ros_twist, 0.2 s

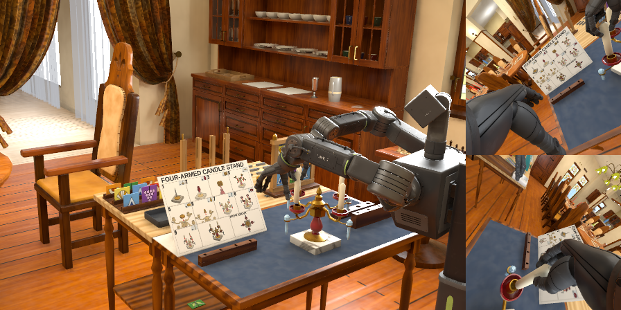R 454 194 296, 0 0 -100, 60 80 0, 13, tips 12 26 105, 20 52 105, 5 53 105, -8 36 48, -18 35 44. L 341 455 333, 0 0 -100, -100 0 0, 81, tips 13 10 103, 18 -89 104, 3 -90 105, -11 -90 102, -24 -88 86. Base. Camera -667 1678 918, 67 -69 -28, -71 -70 3

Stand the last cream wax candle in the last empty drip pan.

right_twist: {linear: {x: -0.004, y: 0.000, z: -0.004}, angular: {x: 0.00, y: 0.00, z: 0.00}}
right_gripper: {position: 0.000}
right_thumb: {thumb_x: 0.000, thumb_y: 0.000, thumb_z: 0.000}
right_index: {index_x: 0.000, index_y: 0.000, index_z: 0.000}
right_middle: {middle_x: 0.000, middle_y: 0.000, middle_z: 0.000}
right_ring: {ring_x: 0.000, ring_y: 0.000, ring_z: 0.000}
right_little: {little_x: 0.000, little_y: 0.000, little_z: 0.000}
left_twist: {linear: {x: 0.000, y: 0.000, z: 0.000}, angular: {x: 0.00, y: 0.00, z: 0.00}}
left_gripper: {position: 0.081}
left_thumb: {thumb_x: 0.000, thumb_y: 0.000, thumb_z: 0.000}
left_index: {index_x: 0.000, index_y: 0.000, index_z: 0.000}
left_middle: {middle_x: 0.000, middle_y: 0.000, middle_z: 0.000}
left_ring: {ring_x: 0.000, ring_y: 0.000, ring_z: 0.000}
left_little: {little_x: 0.000, little_y: 0.000, little_z: 0.000}
cmd_vel: {linear: {x: 0.000, y: 0.000}, angular: {z: 0.00}}
